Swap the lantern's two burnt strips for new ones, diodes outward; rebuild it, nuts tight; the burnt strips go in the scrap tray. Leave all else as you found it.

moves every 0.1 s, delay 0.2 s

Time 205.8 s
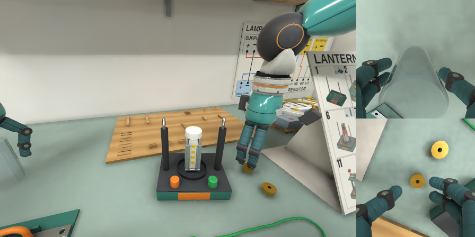C524 R538552318500600500436500423038t500472646i512527647m488527647e600459294 L401552310500600500541500591064t500541646i512460646m488460647e381471241 E484524

Lt500495500i500505500m500505500
Lt500495500i500505500m500505500
Lt500498500i500501500m500505500
Lt500496499i500502500m500503499
Lt500490498i500507499m500507499
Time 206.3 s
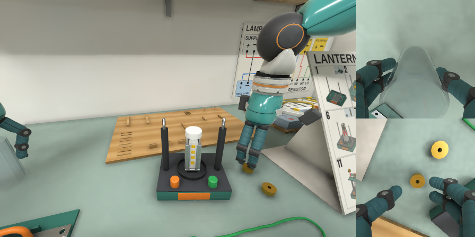C524 R538552318500600500436500423038t500472646i512527647m488527647e600459294 L401551310500600500541500591053t500536646i512465647m488466647e381471241 E484524

Lt500483496i500512498m500511498
Lt500483495i500513497m500513497
L500499500t500482496i500514497m500514497
L500495500t500483496
L500490500m500514497
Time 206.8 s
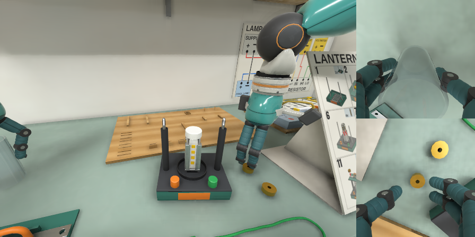C524 R538552318500600500436500423038t500472646i512527647m488527647e600459294 L401552310500600500541500591050t500533645i512466647m488466647e381471241 E484524

L500485500
L500484500
L500490500
L500497500
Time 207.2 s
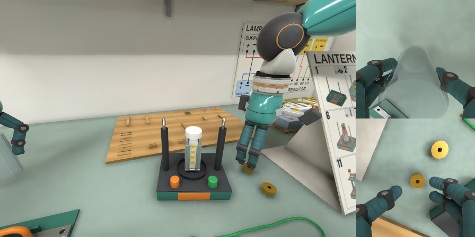C524 R538552318500600500436500423038t500472646i512527647m488527647e600459294 L401548310500600500541500591050t500533645i512466646m488467647e381469241 E484524

hold
hold
L503488500
L508476500
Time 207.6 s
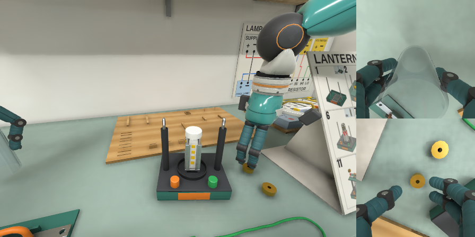C524 R538552318500600500436500423038t500472646i512527647m488527647e600459294 L401545310500600500541500591050t500533645i512466646m488467647e381468240 E484524

L523473500
L539478500
L551479500e514486515
R500500500 L556478501
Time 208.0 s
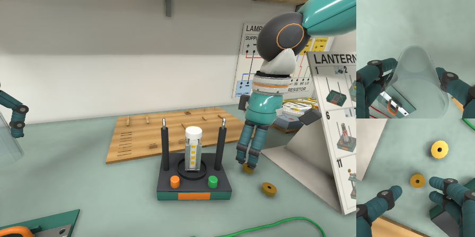C524 R538552319500600500436500423038t500472646i512527647m488527647e600459294 L408536310500600500541500591050t500533645i512466646m488467647e381464241 E484524

L558479500
L559479500
L559479500
L558479501
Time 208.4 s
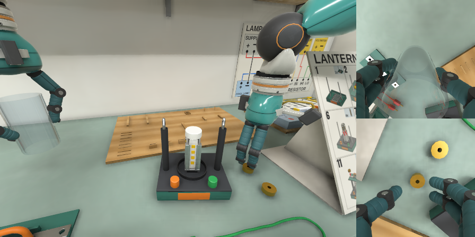C524 R538552318500600500436500423038t500472646i512527647m488527647e600459294 L432527310500600500541500591050t500533645i512466646m488467647e388459248 E484524

L558479501
L557479501
L558479501
L558479501e543486517
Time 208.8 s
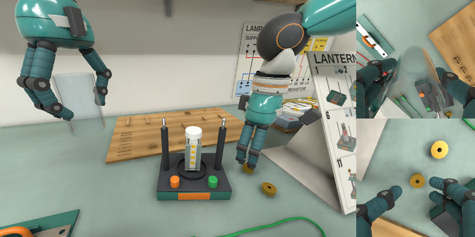C524 R538552318500600500436500423038t500472646i512527647m488527647e600459294 L457518311500600500541500591050t500533645i512466646m488467647e401454258 E484524

L558479501
L557479501
L555485500
L552491500
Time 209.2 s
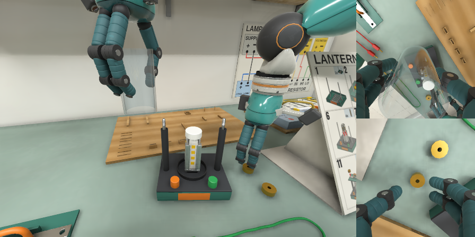C524 R538552319500600500436500423038t500472646i512527647m488527647e600459294 L482509311500600500541500591050t500533645i512466646m488467647e420449266 E484524

L538507499
L523521499
L510526500
L504524501
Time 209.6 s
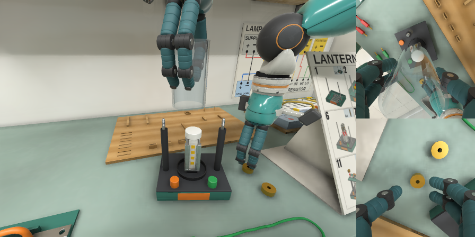C524 R538553318500600500436500423038t500472646i512527647m488527647e599459294 L501509311500600500541500591050t500533645i512466646m488467647e438448270 E484524

L500515500
L500505500
hold
hold
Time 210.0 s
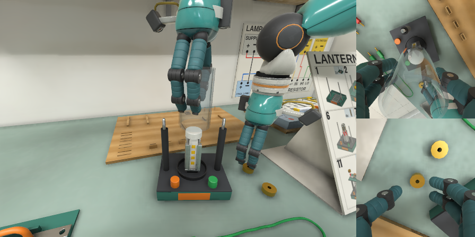C524 R538552318500600500436500423038t500472646i512527647m488527647e600459294 L503517311500600500541500591050t500533645i512466646m488467647e441453271 E484524

L500504501
L501508502
L501514502
L500519501
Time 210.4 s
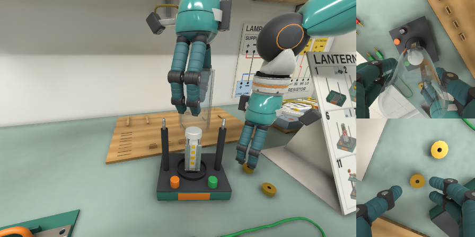C524 R538552318500600500436500423038t500472646i512527647m488527647e600459294 L503518312500600500541500591050t500533645i512466646m488467647e441453271 E484524

L500523500
L500525500
L500526500
L500527500
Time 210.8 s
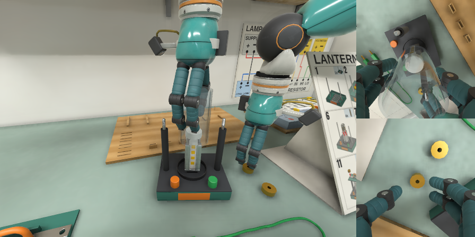C524 R538553318500600500436500423038t500472646i512527647m488527647e600459294 L504527312500600500541500591050t500533645i512466646m488467647e441458272 E484524

L500525500
L500520500
L500511500
L500504500
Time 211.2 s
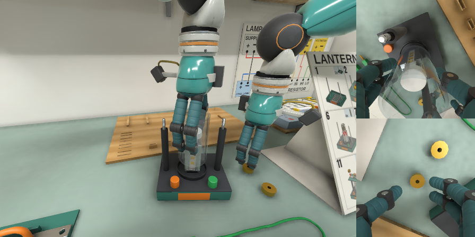C524 R538553318500600500436500423038t500472646i512527647m488527647e600459294 L504538312500600500541500591050t500533645i512466646m488467647e442464272 E484524

hold
L500500500
hold
L500501499
L500502499
L500503500
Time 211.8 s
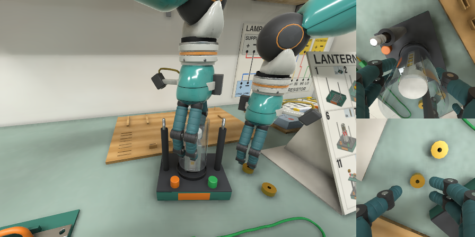C524 R538552318500600500436500423038t500472646i512527647m488527647e600459294 L504540312500600500541500591050t500533645i512466646m488467647e442466272 E484524

L500503500
L500503500
L500503500
L500502500
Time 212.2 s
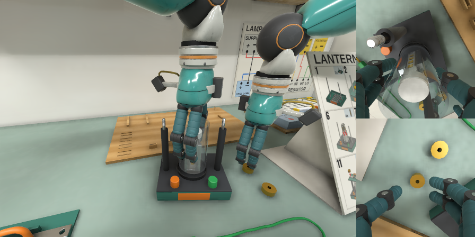C524 R538553318500600500436500423038t500472646i512527647m488527647e600459294 L504541312500600500541500591050t500533645i512466646m488467647e442466272 E484524

L500502499
L501502499
L501502500
L501502501
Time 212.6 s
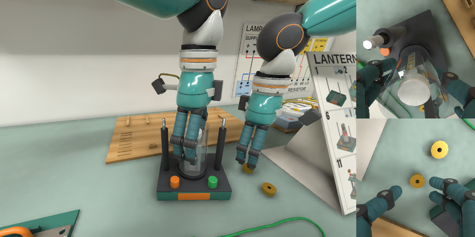C524 R538553318500600500436500423038t500472646i512527647m488527647e600459294 L504542312500600500541500591050t500533645i512466646m488467647e442467273 E484524

L500503501
L499504500
L500504500
hold
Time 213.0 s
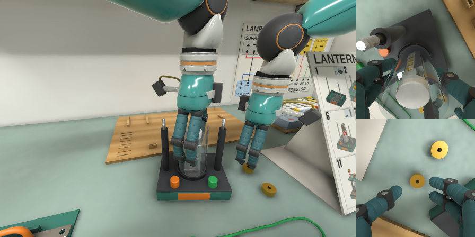C524 R538552318500600500436500423038t500472646i512527647m488527647e600459294 L504543312500600500541500591050t500533645i512466646m488467647e442468273 E484524

hold
L500500500
hold
Lt500488498i500511498m500511498
Lt500496500i500504500m500504500
Lt500501500i500499500m500499500
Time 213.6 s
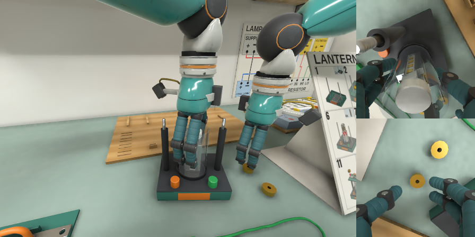C524 R538552318500600500436500423038t500472646i512527647m488527647e600459294 L504544312500600500541500591050t500533645i512466646m488467647e442468273 E484524

Lt500502500i500498500m500498500
Lt500503500i500497500m500497500
Lt500504500i500496500m500496500
Lt500511500i500489500m500489500
Li500491500
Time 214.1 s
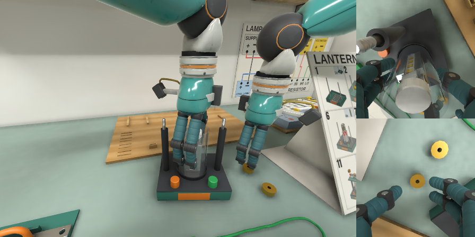C524 R538553318500600500436500423038t500472646i512527647m488527647e600459294 L504544312500600500541500591056t500537646i512463647m488464647e442468273 E484524

Lm500493500
hold
L500498500
L500487500
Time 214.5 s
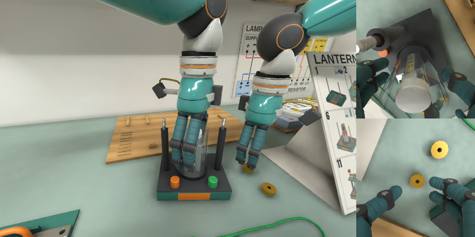C524 R538553318500600500436500423038t500472646i512527647m488527647e600459294 L504544312500600500541500591075t500547646i512454647m488454647e442468273 E484524

L500476500
L500470500
L498469499
L495469497500498500500
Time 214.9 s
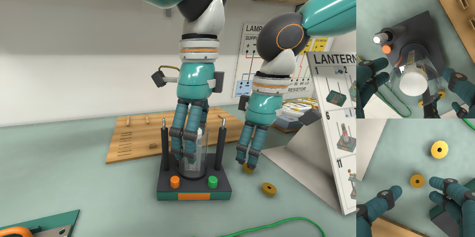C524 R538552318500600500436500423038t500472646i512527647m488527647e600459294 L504537312500600500541500591076t500547646i512454647m488454647e442465272 E484524

L491470495500497500500t500496500i500504500m500504500
L486473493500496500500t500488500i500512500m500511500
L480477490500494500500i500512500m500512500
L468485485500490500500t500498500i500501500m500501500
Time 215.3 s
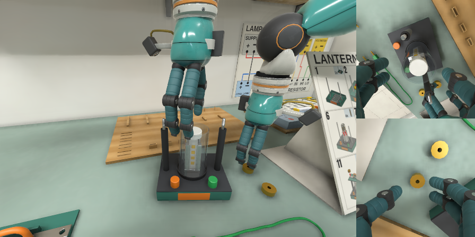C524 R538553318500600500436500423038t500472646i512527647m488527647e600459294 L500523310500600501537499593068t500543646i512458647m488458647e436456271 E484524

L456495479499487500500t500495499i500504499m500504499
L449507476499485500500t500497500i500504500m500504500
L447515475499484501500t500495499m500505499
L447518475499484501500t500489498i500509499m500509499e452500477
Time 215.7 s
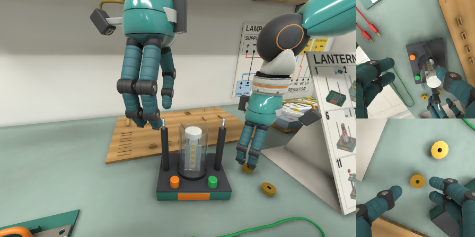C524 R538553318500600500436500423038t500472646i512527647m488527647e600459294 L486519303501600501523499597056t500537645i512464646m488463647e423452268 E484524

L448518475499484500500t500498500i500502500m500502500e453500474
L448520475499484500500t500501501
L447522475499484500500i500497501
L448521477500485500500
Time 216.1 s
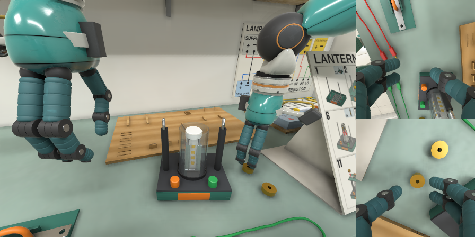C524 R538552318500600500436500423038t500472646i512527647m488527647e600459294 L463527292500600500499500600042t500530645i512470646m488470646e401451257 E484524

L452522478500486500500i500499500m500499500
L464526483500489501500
L479529490499493501500
L490529496499497500500
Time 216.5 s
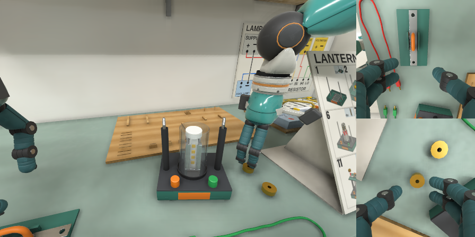C524 R538552318500600500436500423038t500472646i512527647m488527647e600459294 L442536282500600501477500597047t500533646i512468647m488469647e384455243 E484524

L496524499500499500500e500510501
L499514500
hold
L500501499
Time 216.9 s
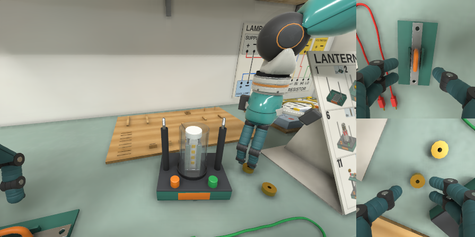C524 R538552318500600500436500423038t500472646i512527647m488527647e600459294 L437548280500600500472500596047t500533646i512468647m488468647e381461240 E484524

hold
L500501500t500499500
L500510500t500495499i500504500m500504500
L501518500500501500500t500498500i500502500m500502500
L501520500t500494499i500505499m500505499
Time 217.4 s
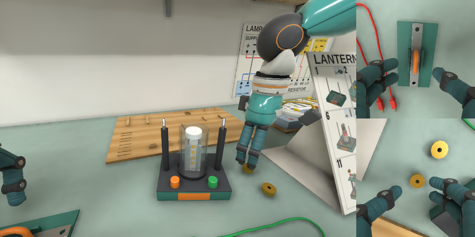C524 R538553318500600500436500423038t500472646i512527647m488527647e600459294 L437548280500600500472500596047t500533646i512468647m488468647e381461240 E484524

L500518500t500497500i500504500m500504500
L499516500i500502500m500502500
L500513500t500491498i500508499m500508499
L500507500t500497500i500502500m500502500
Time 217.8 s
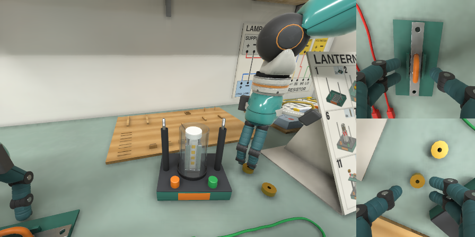C524 R538553318500600500436500423038t500472646i512527647m488527647e600459294 L437556280500600500473500596038t500528645i512472646m488472646e382466242 E484524

L500503500t500490497i500508498m500508498
Lt500503501i500502501m500502501
Li500503501m500503501
Lt500498500i500500501m500500501
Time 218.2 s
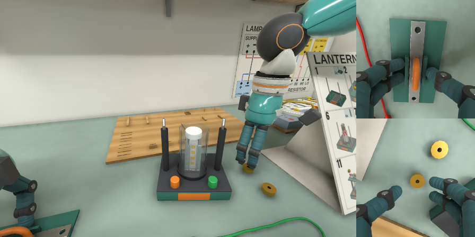C524 R538553318500600500436500423038t500472646i512527647m488527647e600459294 L437560280500600500473500596027t500522644i512478645m488478645e382468242 E484524

Lt500487496i500507498m500507498
Lt500479492i500513495m500513495
Lt500479491i500515494m500515494
Lt500479492i500516495m500516495
Li500516495m500516495
hold
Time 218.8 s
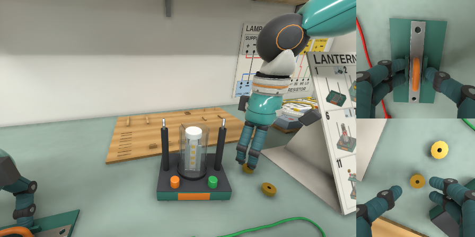C524 R538553318500600500436500423038t500472646i512527647m488527647e600459294 L437560280500600500473500596024t500521644i512480645m488480645e382468242 E484524

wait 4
L500498499
L500493499
L500488500
L499486501
L500490501
L500495500
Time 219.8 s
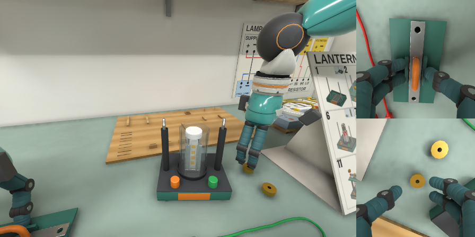C524 R538552318500600500436500423038t500472646i512527647m488527647e600459294 L437557280500600500473500596024t500521644i512479646m488479646e382467241 E484524

hold
L500500500
hold
hold
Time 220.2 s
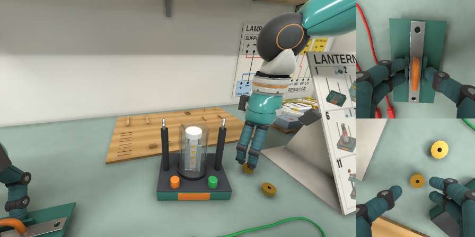C524 R538552318500600500436500423038t500472646i512527647m488527647e600459294 L437555280500600500473500596024t500521644i512479646m488479646e381465241 E484524

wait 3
L501488500
L502475500e500483498
L505467503500501500500e501479499
L510467505500502500500e505482503
L520467510500503500500e512484511
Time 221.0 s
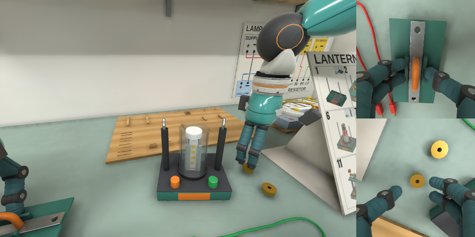C524 R538552318500600500436500423038t500472646i512527647m488527647e600459294 L438549280500600500473500596024t500521644i512479646m488479646e381462240 E484524

L531467515500503500500e521484520
L542467520500504500500
L549467523500505500500
L551468525500506500500
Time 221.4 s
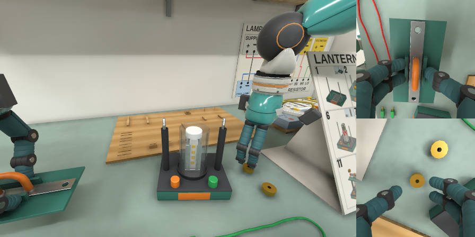C524 R538552318500600500436500423038t500472646i512527647m488527647e600459294 L446535284500600500477500597024t500521644i512479646m488479646e386455245 E484524

L551469525500506500500
L550470525500506500500
L551469525500506500500
L551469524500506500500
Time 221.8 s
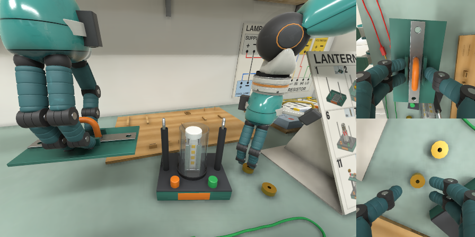C524 R538552318500600500436500423038t500472646i512527647m488527647e600459294 L467522294500600500485500599024t500520644i512479646m488479646e403450258 E484524

L550470524500506499500
L547480523501505499500
L541491520501504500500
L528505513501503500500
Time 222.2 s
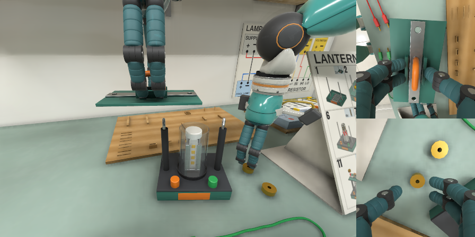C524 R538552318500600500436500423038t500472646i512527647m488527647e600459294 L489508305500600499494501600024t500520644i512479646m488479646e425446267 E484524

L517515508501502500500
L508522504
L504524502
L501523500
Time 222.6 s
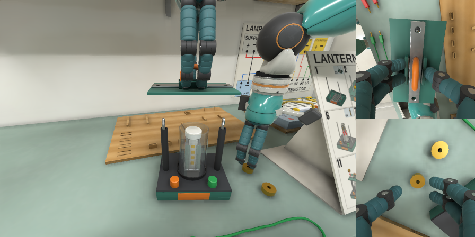C524 R538552318500600500436500423038t500472646i512527647m488527647e600459294 L502509311500600500499500600024t500520644i512479646m488479646e440448270 E484524

L500521499
L500512500
L500504500
hold
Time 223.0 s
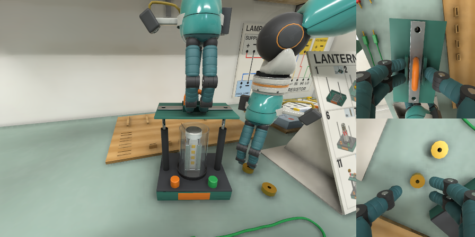C524 R538552318500600500436500423038t500472646i512527647m488527647e600459294 L503519312499600500499500600024t500520644i512479646m488479646e441453271 E484524

hold
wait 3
L499498500
hold
L500499500
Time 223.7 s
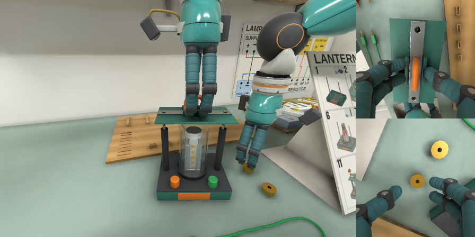C524 R538552318500600500436500423038t500472646i512527647m488527647e600459294 L503520312500600500499500600024t500520644i512479646m488479646e441454271 E484524

hold
hold
L500501499
L500502498
L499503499500501499500
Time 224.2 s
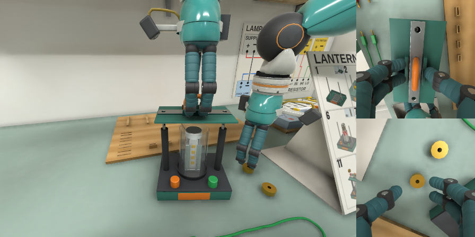C524 R538552318500600500436500423038t500472646i512527647m488527647e600459294 L503520312500600500499500600024t500520644i512479646m488479646e441454271 E484524

L499502500
L500502500500500500500
L501502500
L501501500500499500500
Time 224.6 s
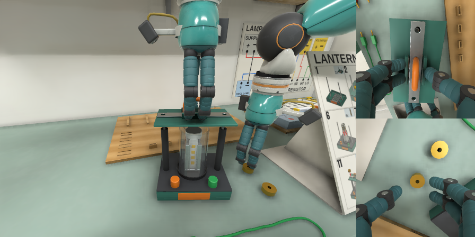C524 R538552318500600500436500423038t500472646i512527647m488527647e600459294 L503522311500600500500500600024t500520644i512479646m488479646e440455271 E484524

L500500501500498500500
L500500500500501500500
L500501498500503500500
L500501499
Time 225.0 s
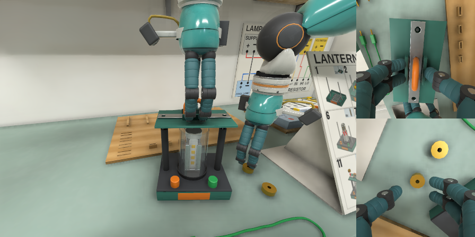C524 R538552318500600500436500423038t500472646i512527647m488527647e600459294 L503522312500600500498500600024t500520644i512479646m488479646e441455271 E484524

L500501500500499500500
L500503500
L500503500
L500502500
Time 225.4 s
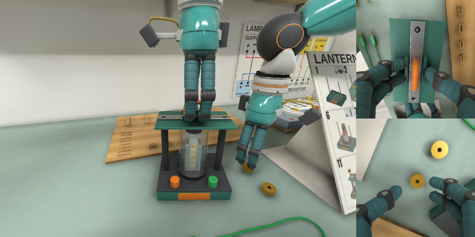C524 R538552318500600500436500423038t500472646i512527647m488527647e600459294 L503523311500600500500500600024t500521644i512479646m488479646e441455271 E484524

hold
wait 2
L500501500
L500502500
L500503501
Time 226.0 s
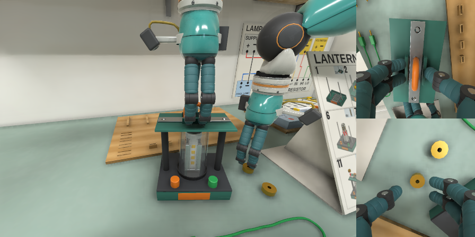C524 R538552318500600500436500423038t500472646i512527647m488527647e600459294 L503524311500600500500500600024t500521644i512479646m488479646e441456272 E484524

L499502501
L499501500
L499500499
hold
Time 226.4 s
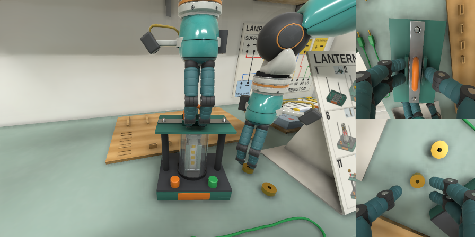C524 R538552318500600500436500423038t500472646i512527647m488527647e600459294 L503525312500600500500500600024t500521644i512479646m488479646e441456272 E484524

L500500498
L501500499
hold
L502500500
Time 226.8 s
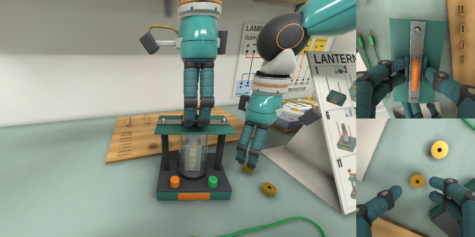C524 R538552318500600500436500423038t500472646i512527647m488527647e600459294 L503525311500600500500500600024t500521644i512479646m488479646e440456272 E484524

L501500501
hold
L499500501
hold
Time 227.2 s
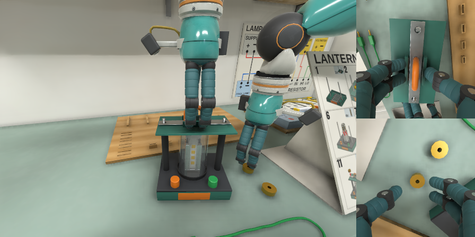C524 R538552318500600500436500423038t500472646i512527647m488527647e600459294 L503525311500600500499500600024t500521644i512479646m488479646e441456272 E484524

L498500500
hold
L500500499
hold
